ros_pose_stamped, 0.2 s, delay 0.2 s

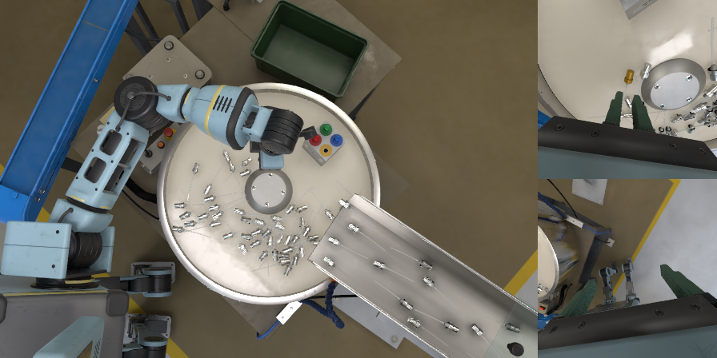R 395 -176 283, 0 0 -100, 0 -100 0, 110. L 477 494 53, -20 -1 -98, 8 -100 0, 18. Base. Camera 498 290 1042, 0 14 -99, 100 5 0
right_pose: {position: {x: 0.3947, y: -0.1761, z: 0.2832}, orientation: {x: -1.000, y: 0.000, z: 0.000, w: 0.000}}
right_gripper: {position: 0.1100}
left_pose: {position: {x: 0.4766, y: 0.4935, z: 0.0533}, orientation: {x: 0.994, y: 0.041, z: -0.098, w: 0.003}}
left_gripper: {position: 0.0176}
base: {forward: 0.0000, left: 0.0000, turn_left: 0.000}

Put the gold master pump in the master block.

right_pose: {position: {x: 0.3946, y: -0.1760, z: 0.2829}, orientation: {x: -1.000, y: 0.000, z: 0.000, w: 0.000}}
left_pose: {position: {x: 0.4700, y: 0.4967, z: 0.0309}, orientation: {x: 0.994, y: 0.041, z: -0.098, w: 0.003}}
left_gripper: {position: 0.0129}
base: {forward: 0.0000, left: -0.0002, turn_left: 0.000}
